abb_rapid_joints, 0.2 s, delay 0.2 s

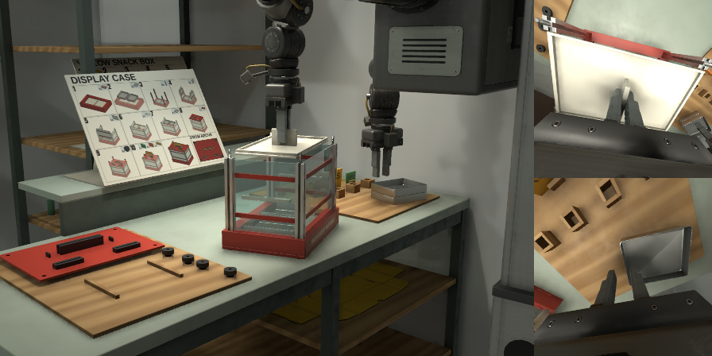R joints 83 58 -119 98 -55 -8 -31, 439 -450 92, 0 0 -100, -35 -94 0, 25. L joints 99 -9 -111 85 -68 10 22, 478 -52 237, 0 0 -100, 29 -96 0, 8. Torso joints 910. Base. Camera -358 1064 454, 61 -76 -22, -78 -62 0
T_ROB_R: MoveAbsJ [82.9,58.2,-119.4,98.1,-55.2,-8.3,-31.3], vmax, fine, tool0;
T_ROB_R: g_MoveTo 24.5;
T_ROB_L: MoveAbsJ [98.8,-9.4,-111.2,85.1,-67.9,10.5,22.0], vmax, fine, tool0;
T_ROB_L: g_MoveTo 7.8;
Set_torso [910.2];
Set_base [0.0,0.0,0.0];

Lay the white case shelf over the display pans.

T_ROB_L: MoveAbsJ [98.1,-9.5,-111.7,84.9,-67.5,9.9,21.9], vmax, fine, tool0;
T_ROB_L: g_MoveTo 0.0;
